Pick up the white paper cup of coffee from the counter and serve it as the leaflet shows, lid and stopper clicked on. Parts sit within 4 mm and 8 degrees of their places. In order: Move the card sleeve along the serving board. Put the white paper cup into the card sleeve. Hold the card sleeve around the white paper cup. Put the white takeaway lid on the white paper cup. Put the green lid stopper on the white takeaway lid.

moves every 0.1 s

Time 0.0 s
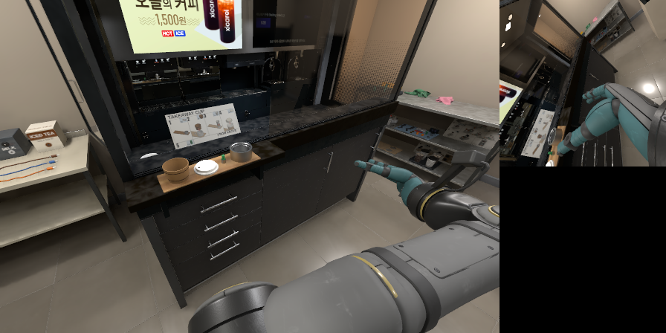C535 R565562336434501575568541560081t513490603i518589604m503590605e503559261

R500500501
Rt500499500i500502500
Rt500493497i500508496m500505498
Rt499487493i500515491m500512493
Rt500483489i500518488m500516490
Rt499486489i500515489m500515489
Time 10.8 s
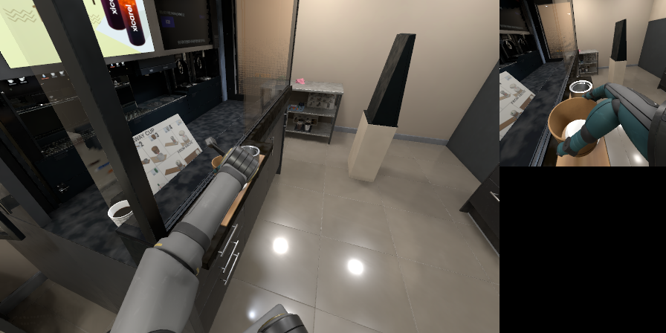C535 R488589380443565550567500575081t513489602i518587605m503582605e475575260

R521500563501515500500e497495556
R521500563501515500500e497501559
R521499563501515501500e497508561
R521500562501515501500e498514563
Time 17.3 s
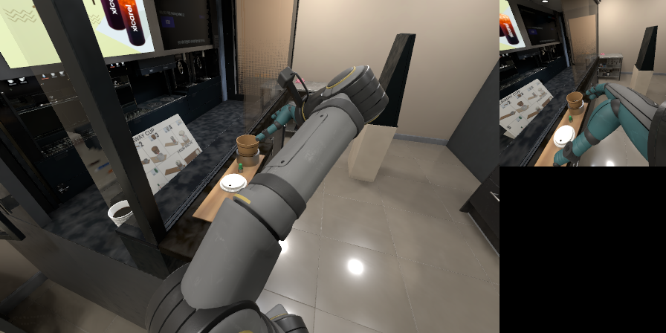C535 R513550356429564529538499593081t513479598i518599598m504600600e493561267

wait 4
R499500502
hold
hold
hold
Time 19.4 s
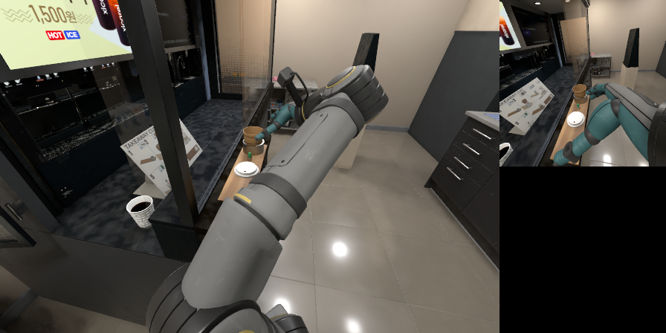C535 R513550356429564529538500593081t513479598i518599598m504600600e493561267

B494568465
R500500501 B494570464
B494571464
B494572463
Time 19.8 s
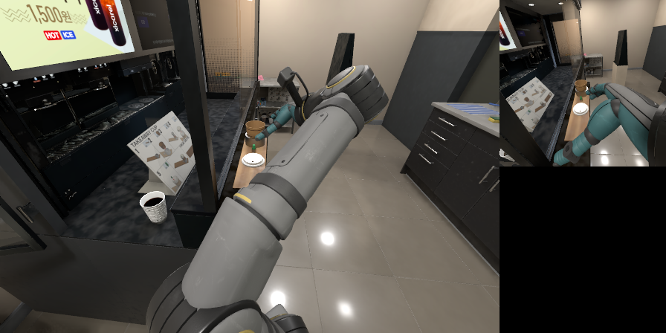C535 R513550356429564529538500593081t513479598i518599598m504600600e493561267

B495572463
B495571464
B494570465
B494567466
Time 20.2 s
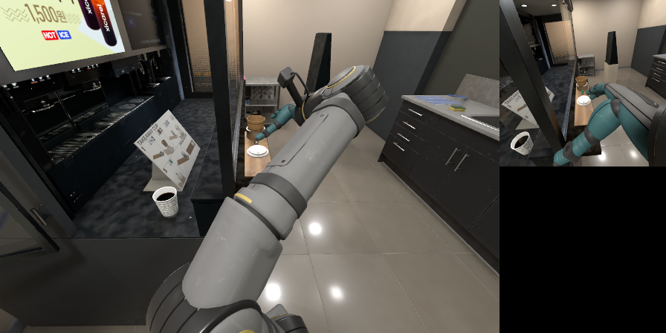C535 R513550356429564529538500593081t513479598i518599598m504600600e493561267

B495564468
B495560470
B495556472
B495551474
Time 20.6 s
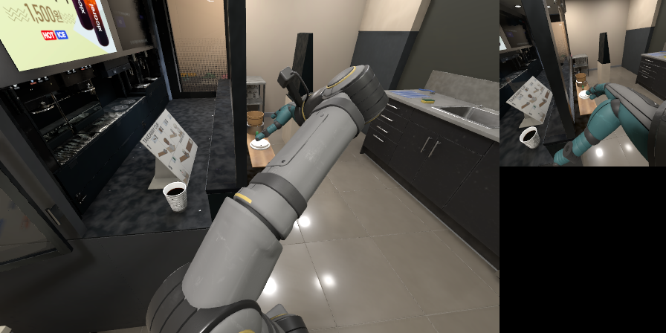C535 R513550356429564529538500593081t513479598i518599598m504600600e493561268

B496545477
B496539480
B497532483
B497525487
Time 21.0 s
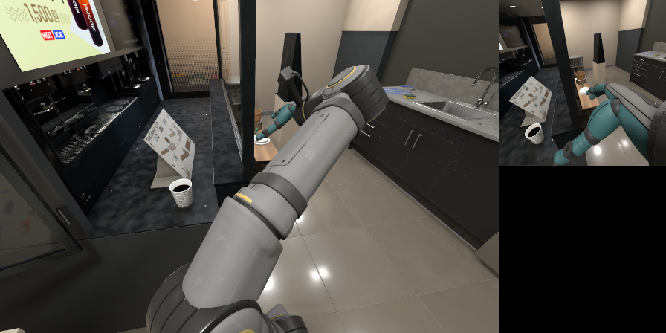C535 R513550356429564529538499593081t513479598i518599598m504600600e493561268

B498518491
B499511494
hold
hold
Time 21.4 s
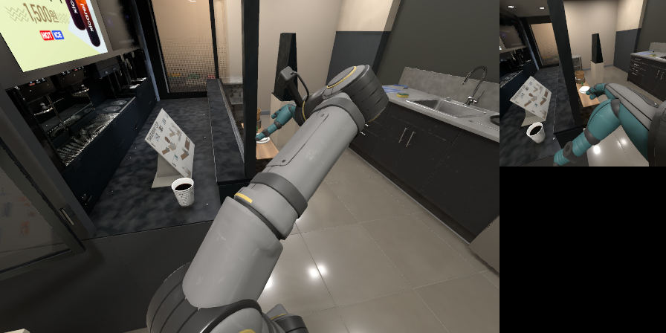C535 R513550356429564529538500593081t513479598i518599598m504600600e493561268

hold
hold
R499501501m500499500
R495505502t500501500i500499500
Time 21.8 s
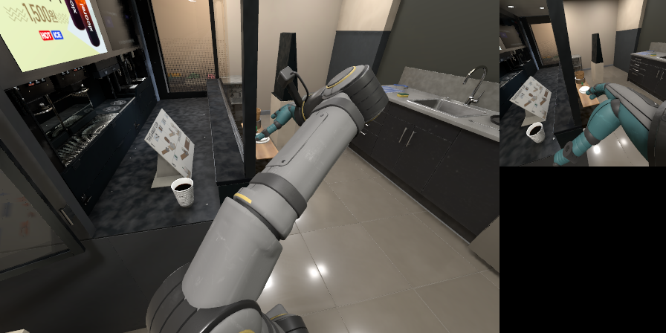C535 R513550356429564529538500593081t513479598i518599598m504599600e493561267

R489510503501499501500t500505502i500496502m500498501
R479519505501499502500t500501500i499500500m500501500
R469528506502498502500t500503502i500499501m500499501
R458539508503497503500t500498500i500501500m499500500e474518483
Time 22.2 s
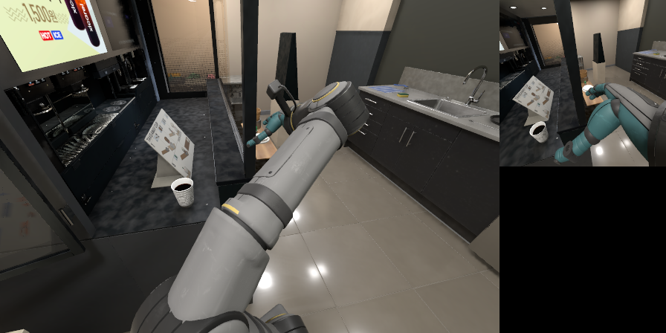C535 R507556357427562529536499593081t513482599i517598599m504599600e489564265

R450547509503497503500e473522480
R444553511503496504500e474523478
R441555511503496504500e479523477
R441556511504496505500m501500500e484521477
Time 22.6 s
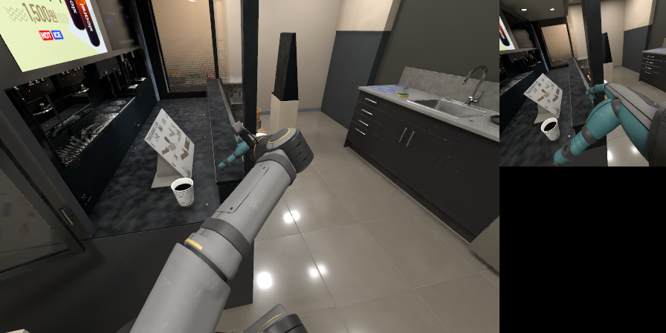C535 R489572361423557528532497595081t513480599i518598599m503598600e480571257

R441556510504497505500e488518479
R441556510504497505500e492514483
R441556511503497504500e493511489
R442557513503497504500e492509497
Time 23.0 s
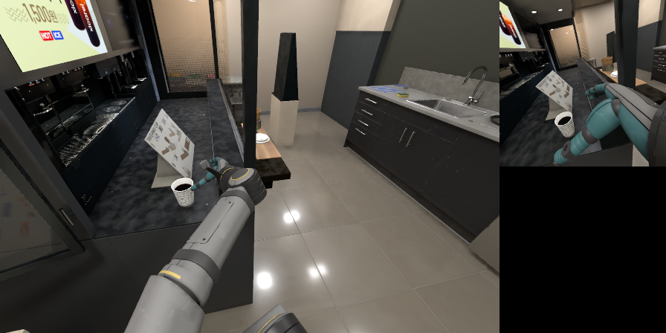C535 R468591364419552527528494596081t513480599i518598599m504598600e477576251

R444556516503499504500e487511506
R451552525503504503500e480515514
R460548534502510502500e474522521
R469544544501516502500e471527527
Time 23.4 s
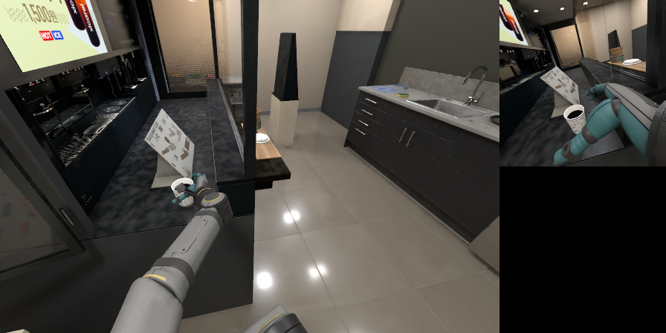C535 R451609371418548532532491595081t513480599i518598599m504598600e471581255

R476540550501519501500e472529531
R481538554500522501500
R483536554500522501500
R484533551500521501500
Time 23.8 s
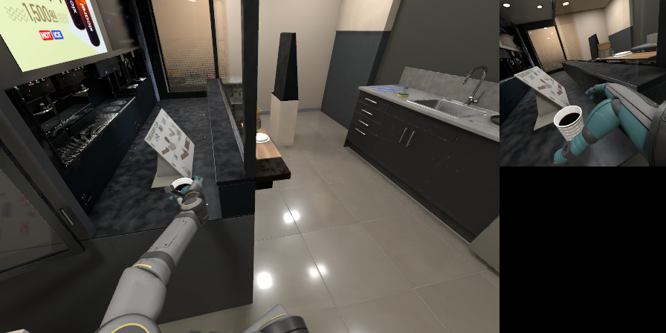C535 R443623389427547550553492585081t513480599i518598599m504598600e462590266

R486529546501519500500
R489521536501515500500
R492514526501511500500
R495506515
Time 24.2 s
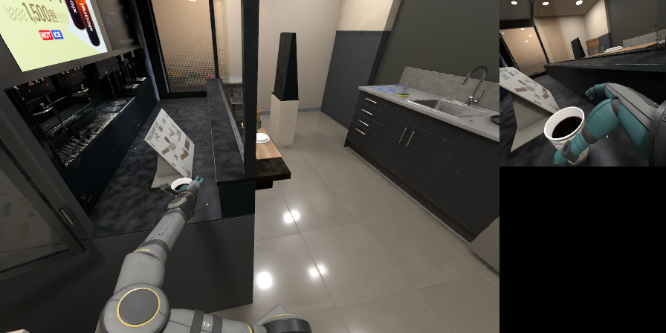C535 R440631402438547563568491573081t513480599i518598599m504598600e460595278

R498502507
hold
hold
hold
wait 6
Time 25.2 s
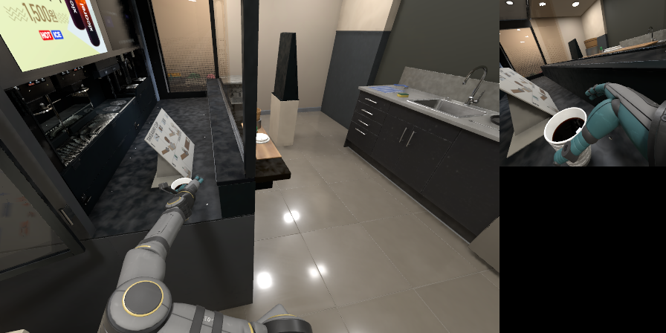C535 R439632404440547565569491571081t513480599i518598599m504598600e460595279

R500504503
R498509506
R495517511
R492522514
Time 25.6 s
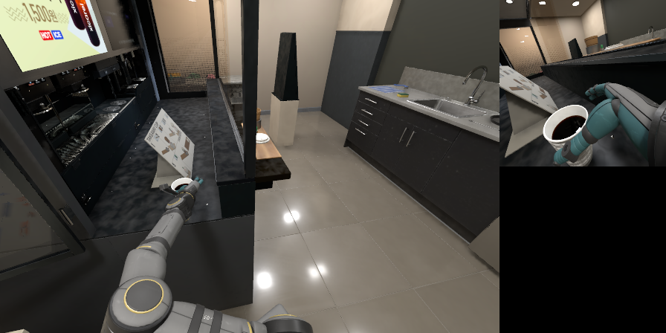C535 R438636406440547565569491571081t513480599i518598599m504598600e459597281

R489522516499500501500
R488519516t500504502i500497502m500498502
R489514514t500506503i500494503m500495503
R491509511i500494504
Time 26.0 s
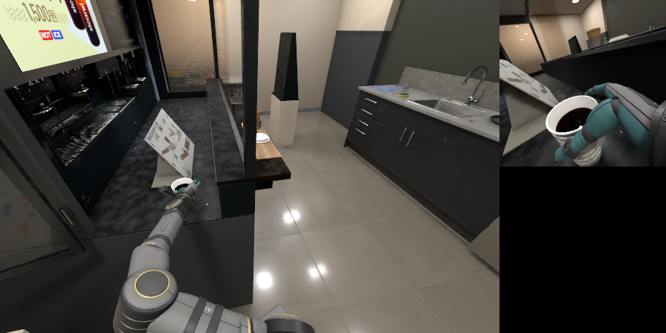C535 R434642411440547564570492571081t513484601i518594601m504595602e459602287

R494505507t500507503i500494503m500494503
Rt500507503i500494503m500495503
Rt500506502i500498501m500495502
R500500501t500501500m500495501
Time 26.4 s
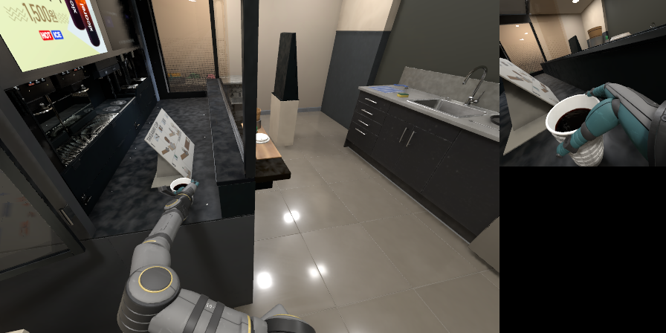C535 R433643412439547564570492571081t513488603i518591603m504589605e459603289

Rm500495500
Rm500495500
Rm500495500
Rt500499500m500495500
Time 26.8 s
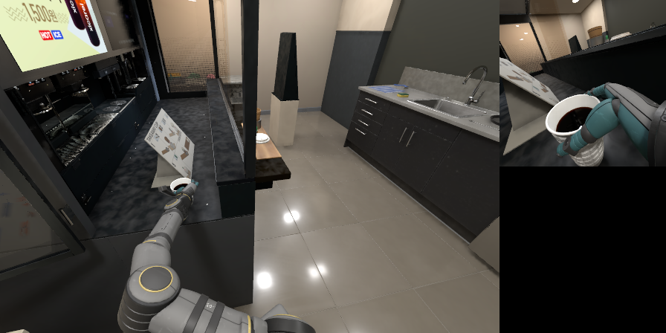C535 R433643413439547564570492571081t513488602i518592603m504583605e459603290

Rm500495500
Rm500495500
Rm500499500
Rt500508502i500494502m500499500
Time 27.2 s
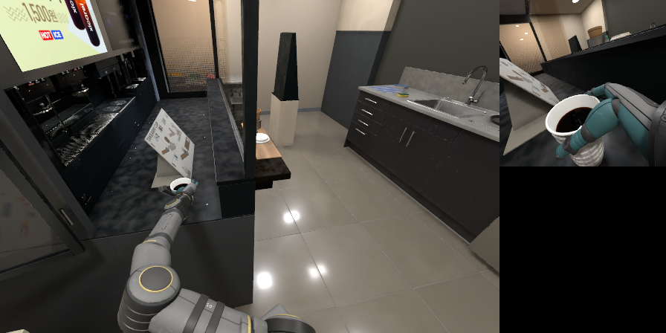C535 R433643413439547564570492571081t512486602i518591603m504580605e459603290

Rt500514504i500491503m500497500
Rt500517504i500489503m500494500
hold
Rt501518504i500488503m500489500
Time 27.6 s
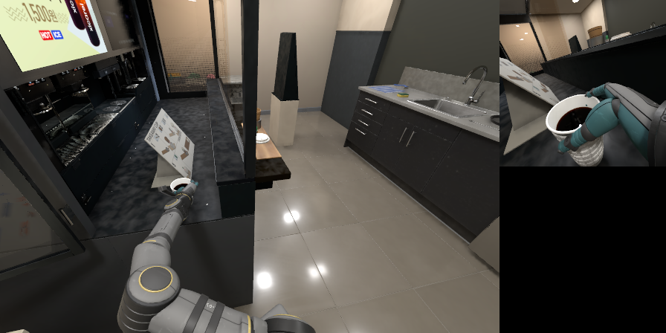C535 R433643413439547564569492571078t512492604i518585605m504579605e459603290

hold
Rm500490499
hold
hold
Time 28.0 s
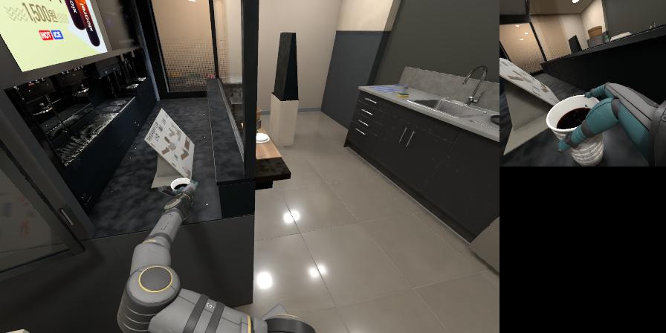C535 R433643413439547564569492571076t513493604i518584606m504577605e459603289

R500495501
R501489500
R505483496
R510479490501500501500
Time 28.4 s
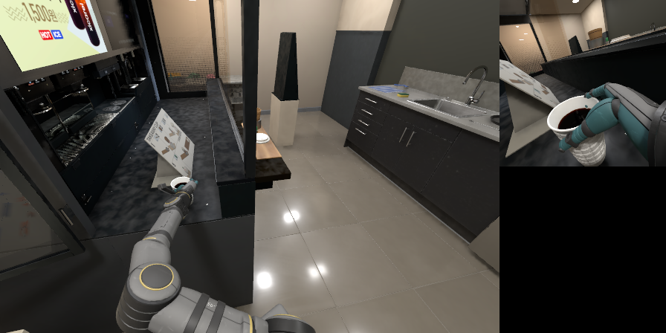C535 R433639412439547564570492571074t512494604i518583606m504576605e460600289

R517476480502499501500
R522474471502497502500
R524471461502491502500
R523467454501486502500e498500451
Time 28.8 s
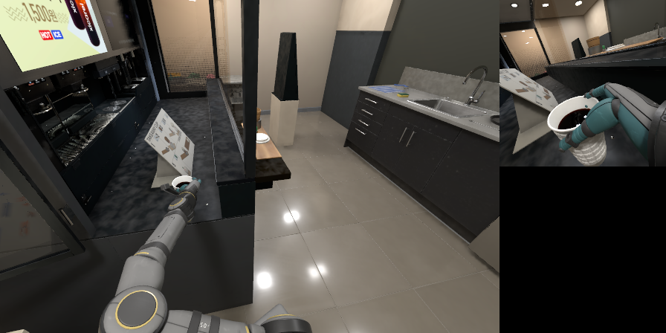C535 R440631401435544561565491575073t512494605i518583606m503576605e458599278

R521464449501481502500e502497454
R520463447501479501500t501514502i499493501m500493500e508487459
R520464447501478501500
R520464448500479501500
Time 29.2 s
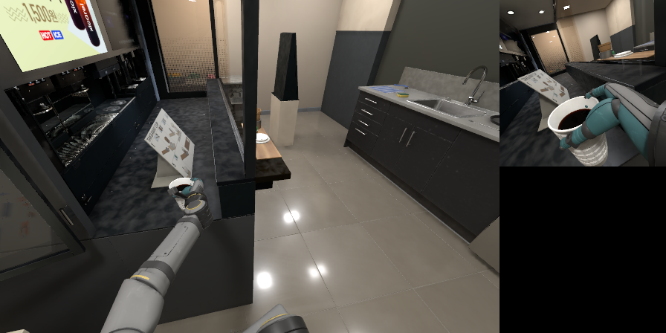C535 R446619383421543545546491589070t512496605i517581606m503576605e460596263

R522463450500481501500
R526462453500483501500e522474474
R533460460e521479476
R539459466e519484478
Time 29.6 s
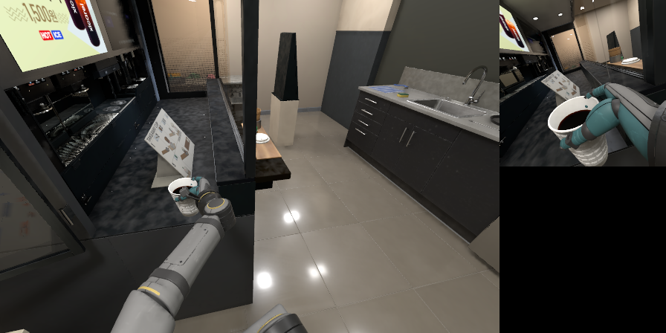C535 R455606367415542531530491595070t511496605i517581606m503576605e467588253

R544457473500499500500e516488481
R547457477500502500500e512493485
R548457480500504501500e509496490
R548456481500505501500e506496494
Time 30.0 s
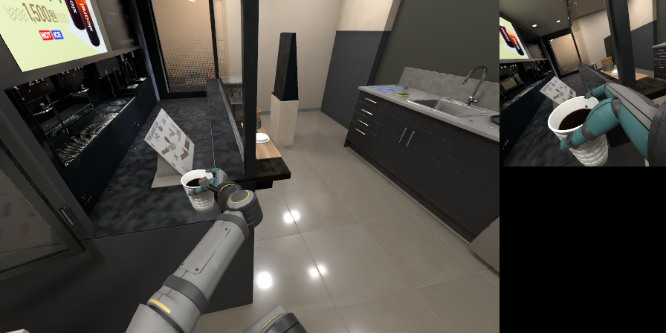C535 R470591359415542533532491594071t511496605i517581606m503576605e472585248

R549456481500506500500i500497501m501492500e504496498
R549456481500506500500e503494502
R549456481500506500500e503492506
R549456481500506500500e504489509
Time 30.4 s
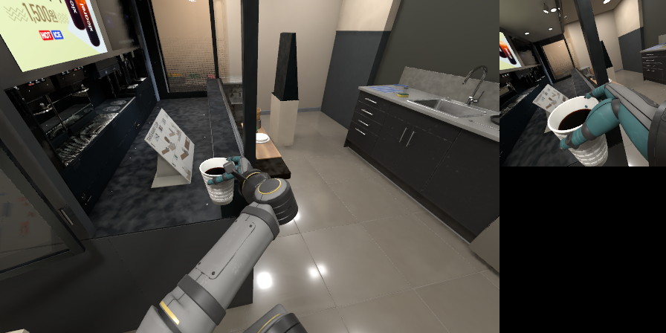C535 R487577352417541539539492592072t511496605i517583606m503576606e473583248

R549456481500506500500e506486511
R549456481500506500500e509482513
R548457481500506500500e511481513
R546459482500506500500e513480513
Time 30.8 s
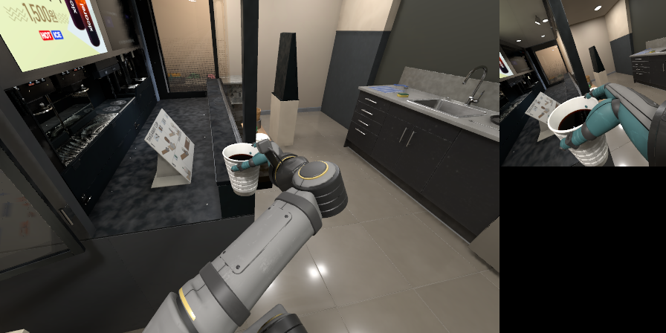C535 R503562346420541544545492589071t511496605i517582606m503576606e476578252

R540465485500505500500e513482512
R533471488500504500500e512485510
R525478491501503500500
R518484494
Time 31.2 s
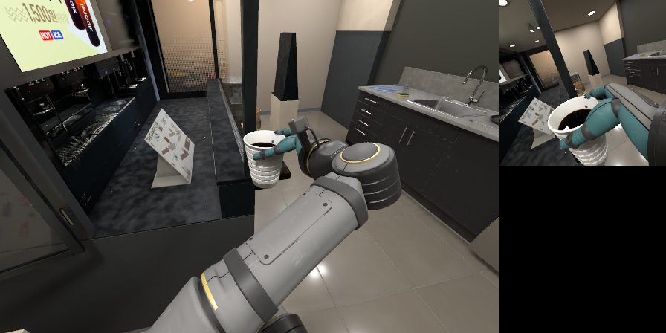C535 R514553341422541548549491587071t511496605i517582606m503576606e480572255

R510490497
R504495499500501500500
R501498501
hold
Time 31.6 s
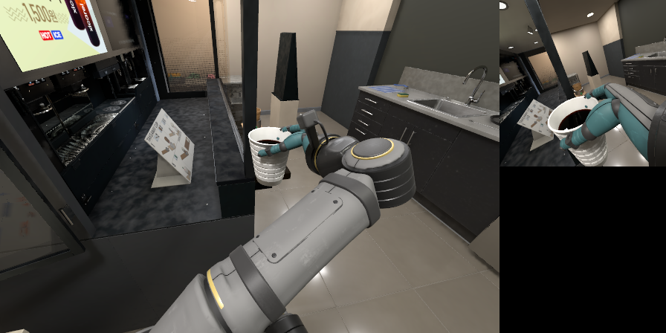C535 R516551341423541549550491586071t511496605i517582606m503576606e481571256

hold
hold
hold
hold
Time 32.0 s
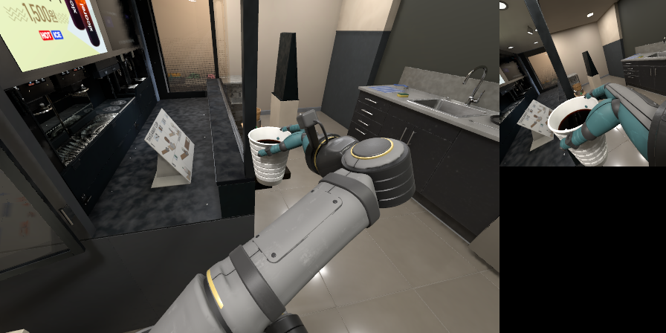C535 R515551341423541549550491586071t511496605i517582606m503576606e481571256

R499500502
hold
hold
hold
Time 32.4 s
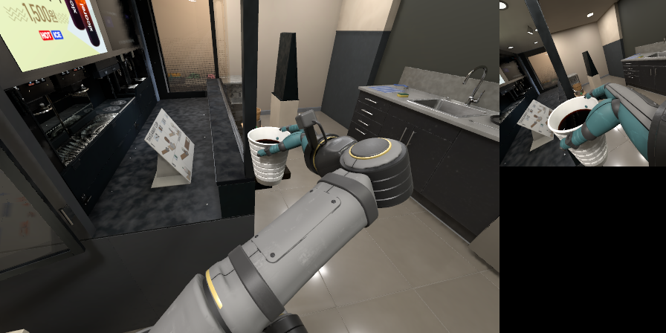C535 R515551341423541549550491586071t511496605i517582606m503576606e481571256

hold
R501499501 B500499501
B500496503
B501490507
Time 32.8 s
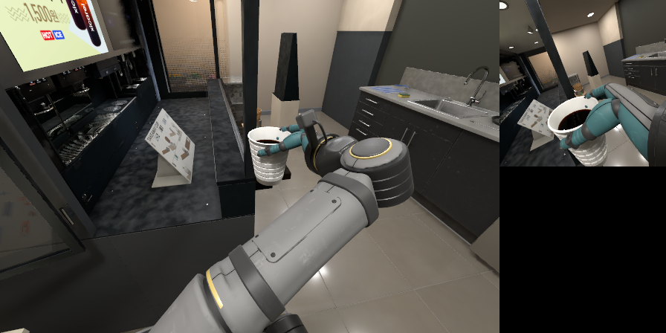C535 R515551341423541549550491586071t511496605i517582606m503576606e481571256

B501485511
B502480514
B502475518
B503470522
